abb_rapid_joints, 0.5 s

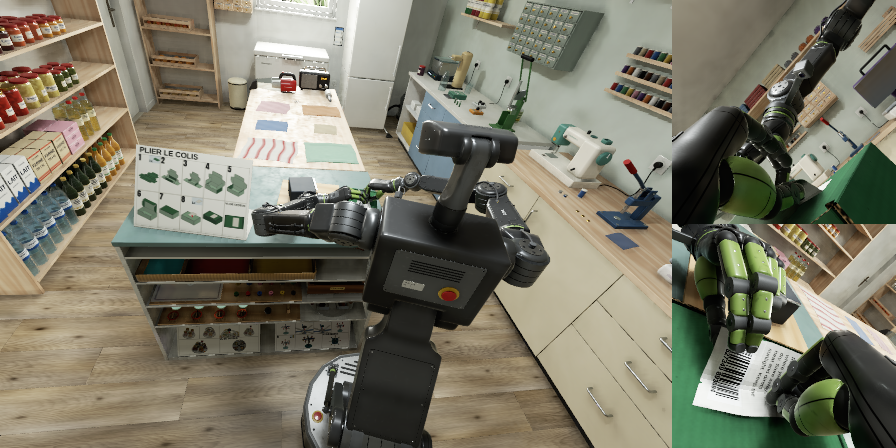R joints 88 2 -109 62 133 -22 -42, 549 178 944, 9 30 -95, 26 91 31, 0, tips 13 51 120, 22 48 125, 3 50 125, -12 51 122, -28 88 110. L joints 33 58 -52 80 -2 62 53, 480 206 962, 37 -83 -43, 1 46 -89, 20, tips 16 -33 126, 17 -66 126, 6 -70 125, -10 -41 66, -21 -39 60. Torso joints 442. Base. Camera -583 192 1701, 77 7 -63, 19 -97 12
T_ROB_R: MoveAbsJ [88.2,2.2,-109.0,62.2,132.9,-21.6,-42.4], vmax, fine, tool0;
T_ROB_R: g_MoveTo 0.0;
T_ROB_R: Set_thumb [13.3,50.6,120.5];
T_ROB_R: Set_index [22.3,48.0,124.7];
T_ROB_R: Set_middle [3.0,49.8,124.5];
T_ROB_R: Set_ring [-12.1,50.8,121.7];
T_ROB_R: Set_little [-27.8,87.5,109.7];
T_ROB_L: MoveAbsJ [33.1,57.6,-52.4,80.0,-1.8,62.5,52.8], vmax, fine, tool0;
T_ROB_L: g_MoveTo 20.3;
T_ROB_L: Set_thumb [16.2,-32.9,125.9];
T_ROB_L: Set_index [16.8,-66.3,125.6];
T_ROB_L: Set_middle [6.5,-70.2,125.1];
T_ROB_L: Set_ring [-9.5,-40.7,65.7];
T_ROB_L: Set_little [-21.4,-39.1,59.9];
Set_torso [442.1];
Set_base [0.0,0.0,0.0];

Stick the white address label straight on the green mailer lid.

T_ROB_R: MoveAbsJ [87.9,2.2,-109.1,62.0,132.8,-21.8,-42.6], vmax, fine, tool0;
T_ROB_R: g_MoveTo 0.3;
T_ROB_R: Set_thumb [18.8,71.6,108.9];
T_ROB_R: Set_index [19.2,33.0,117.5];
T_ROB_R: Set_middle [5.1,41.3,120.8];
T_ROB_R: Set_ring [-12.2,51.2,121.8];
T_ROB_R: Set_little [-27.8,88.8,109.7];
T_ROB_L: MoveAbsJ [33.2,57.6,-52.4,79.9,-1.8,62.5,52.8], vmax, fine, tool0;
T_ROB_L: g_MoveTo 38.9;
T_ROB_L: Set_thumb [14.5,-32.8,125.8];
T_ROB_L: Set_index [12.6,-85.6,125.1];
T_ROB_L: Set_middle [9.4,-89.5,125.5];
T_ROB_L: Set_little [-21.3,-39.1,60.0];
